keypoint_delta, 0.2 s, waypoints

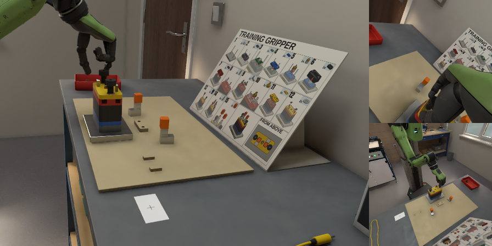R -204 187 815, 0 100 0, 78 0 63, 17, tips 18 26 124, 15 71 125, 6 43 74, -10 40 66. Base. Camera 340, 3 36 93, 100 -9 0

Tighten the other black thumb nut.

R518500482495500499505500501t497498500i499497500m500500499r501500500 B500500500
